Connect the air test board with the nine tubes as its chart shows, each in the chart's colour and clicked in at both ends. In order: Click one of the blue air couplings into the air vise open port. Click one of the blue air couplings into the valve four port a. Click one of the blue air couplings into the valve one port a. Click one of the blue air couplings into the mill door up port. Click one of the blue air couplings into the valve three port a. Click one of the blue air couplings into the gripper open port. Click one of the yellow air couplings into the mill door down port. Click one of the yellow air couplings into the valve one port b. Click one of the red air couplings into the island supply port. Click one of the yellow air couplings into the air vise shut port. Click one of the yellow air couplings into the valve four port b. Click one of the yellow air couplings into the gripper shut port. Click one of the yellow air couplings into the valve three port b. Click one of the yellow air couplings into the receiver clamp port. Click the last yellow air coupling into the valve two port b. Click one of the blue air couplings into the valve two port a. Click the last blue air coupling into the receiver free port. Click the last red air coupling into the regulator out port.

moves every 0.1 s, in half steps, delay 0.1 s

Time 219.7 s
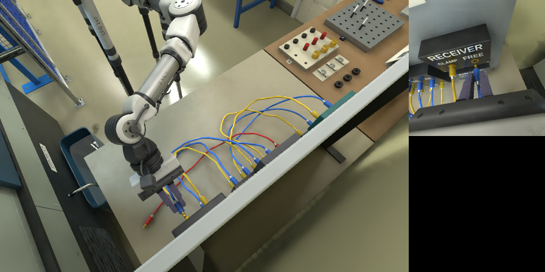C565 R486640267542571443420500441013e491599386

R507502490
R506500492
R507498493
R507498493
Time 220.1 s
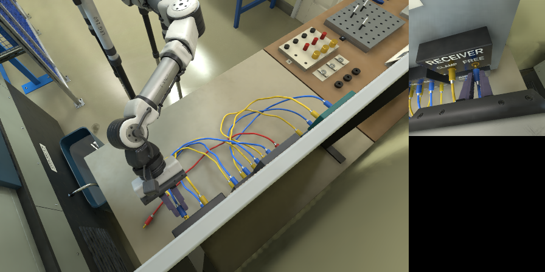C565 R487641265542571443420500441013e490600384

R508498491
R510496490
R511496488
R511496488
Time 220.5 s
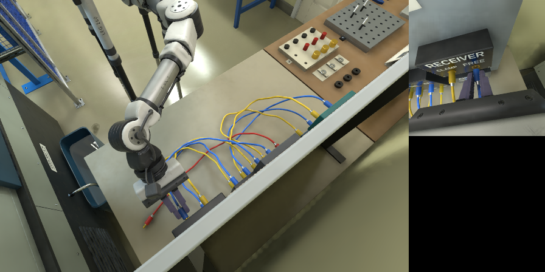C565 R488641263541571444420500441013e488600383

R512496486
R514496483
R514496483
hold
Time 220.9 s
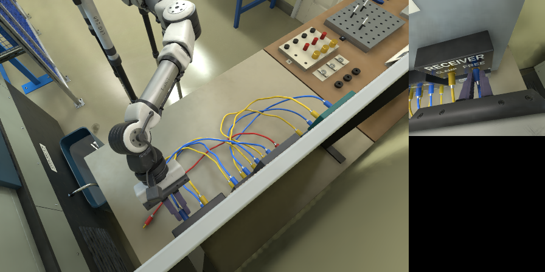C565 R488641262541572445420500440013e487601382

R511496491
R508496496
R506498499
R502498501
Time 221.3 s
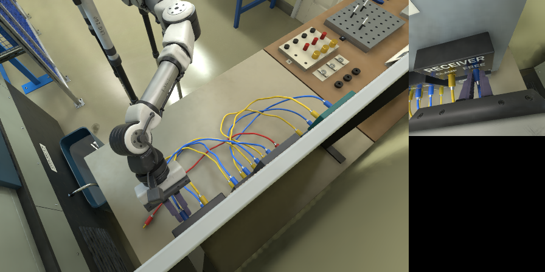C565 R489641262541572444420500441013e487601382

R500496503
hold
hold
R500496503500498500514
R500496503500498500510
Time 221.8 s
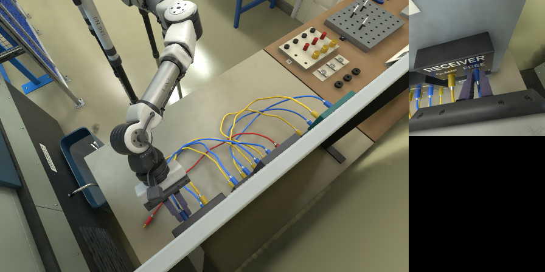C565 R489641262542571443419500441013e488601383

hold
hold
hold
hold
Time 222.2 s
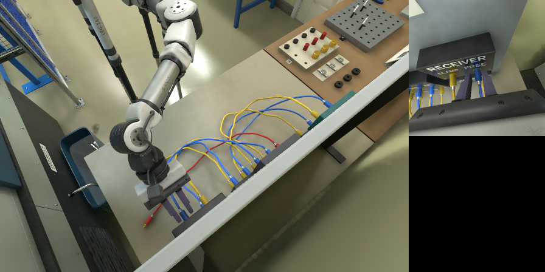C565 R489640262542571443420499440023e488601383

hold
hold
hold
hold
R489486512500502500500
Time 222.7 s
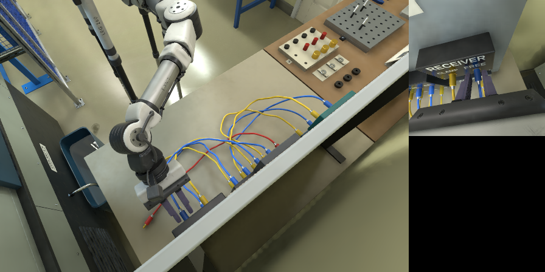C565 R489640262542571443420500440023e488601383

R475470529500506500511
R459458552500512500500
R444464566500520500500
R424488559500530500500
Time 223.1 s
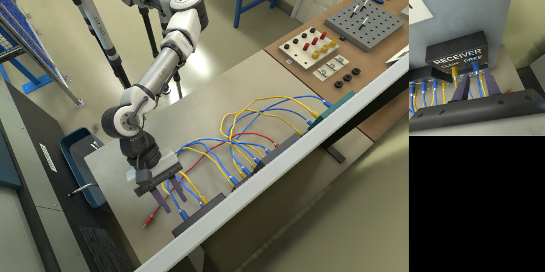C565 R483634270539571441416500445034e492597387

R409520544500536500500
R401548519502540501500
R407568504503540500500
R433590498502540501500e511544498
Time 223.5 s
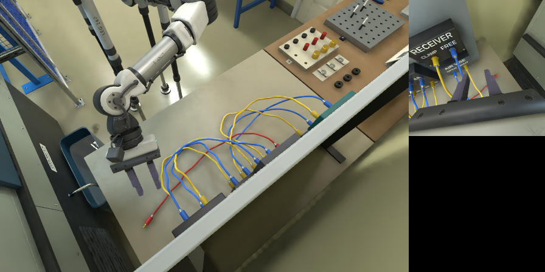C565 R465639277523570433405500468034e499595394

R460606499500540500500
R482616497500538500500
R490618498500538500500
R493612493500532500500
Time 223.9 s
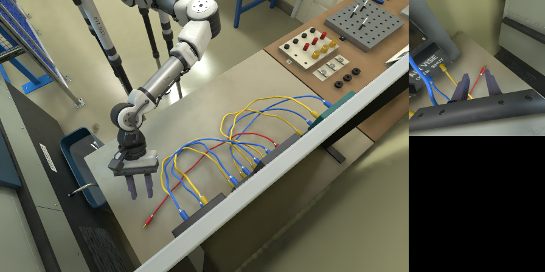C565 R457661276504571429400501495034e502606394

R491602489499524502500
R491578484499514502500
R495552482
R499524487
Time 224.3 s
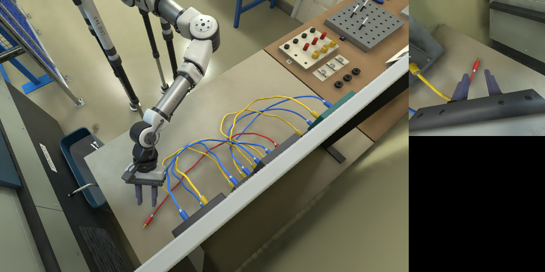C565 R456679274493570429400500510034e502619393

hold
hold
hold
hold
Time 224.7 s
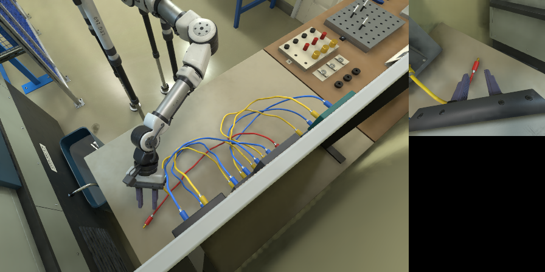C565 R455681273493570429400500510034e501622392

hold
hold
R500506483
R500514466e472502471
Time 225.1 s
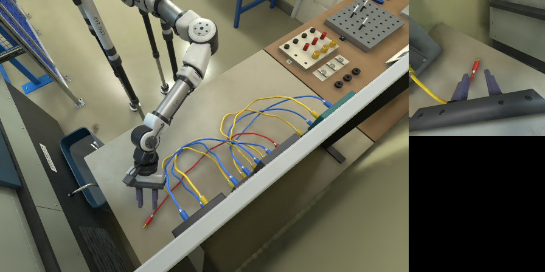C565 R455681273493570429400500510034e501621392

R498524457e467510470
R499528460
R500532468
R500528478
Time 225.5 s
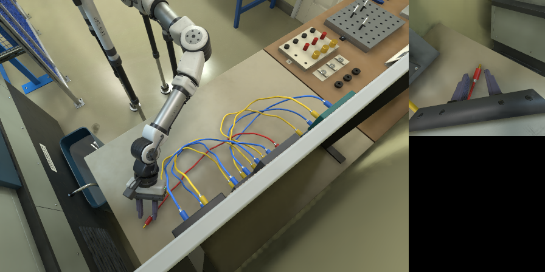C565 R455686264493571429400500510034e495624387

R501518488
hold
hold
R500500500500500500465
R500500500
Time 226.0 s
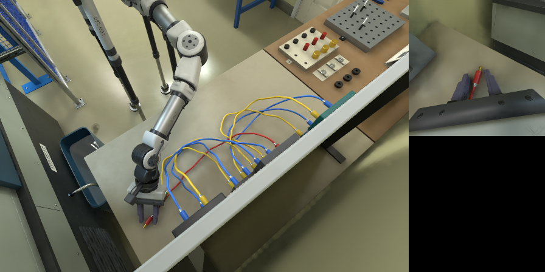C565 R455689262493570429400500510034e492626385

hold
hold
hold
hold
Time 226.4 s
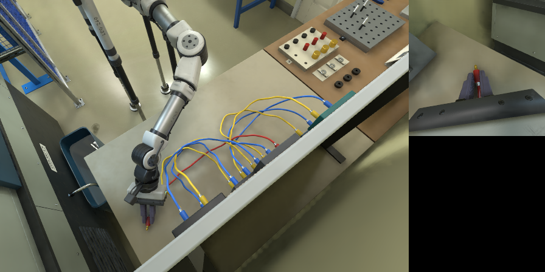C565 R455689262493570429400500510014e492626385

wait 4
R490490518500502500500
R478478536500508500500
R466462559503514500500
R460456575503518500500
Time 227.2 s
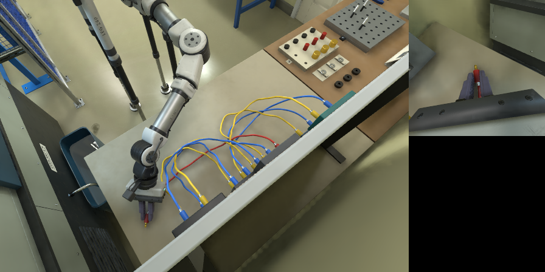C565 R453687266492570429401500512013e495625387

R458456585506522499500e545454541
R459462593508526499500
R461466597511530498500
R464470601511532498500
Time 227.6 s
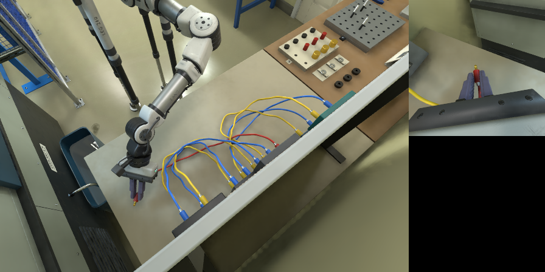C565 R445679282482573434404501526013e504617395

R471472604509534497500
R479474607509534497500
R488474608509532497500
R493474607509530497500
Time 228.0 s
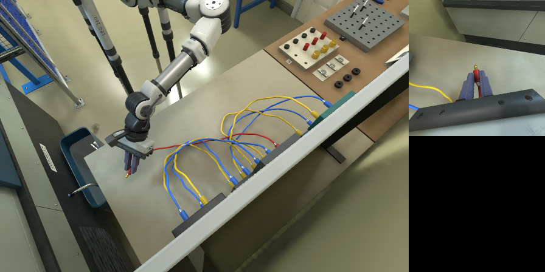C565 R439673303470577444412501547013e512610406

R501474608508528496500
R505472608508528496500
R516470606505524496500
R527470602504520498500
